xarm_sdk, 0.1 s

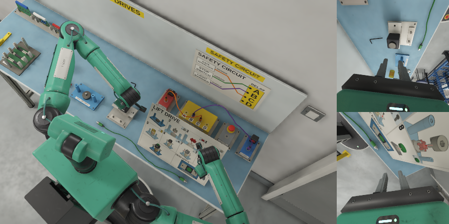R 413 -327 175, -6 -19 -98, 97 -24 -2, 30. L 410 229 210, 10 45 -89, -99 1 -10, 31. Base. Camera 16 -362 1637, 32 24 -92, 67 -74 4
right.set_servo_cartesian([412.5, -326.6, 174.7, -179.1, 11.4, 76.0])
right.set_gripper_position(234)
left.set_servo_cartesian([409.8, 229.2, 209.8, -173.3, 26.8, -87.7])
left.set_gripper_position(237)
base.move(0.0, 0.0, 0.0)

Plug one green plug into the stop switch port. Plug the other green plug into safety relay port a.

right.set_servo_cartesian([390.0, -304.6, 156.8, -181.0, 14.6, 80.3])
left.set_servo_cartesian([368.3, 251.6, 177.7, -176.2, 33.5, -84.5])
base.move(-0.1, -0.1, 0.0)
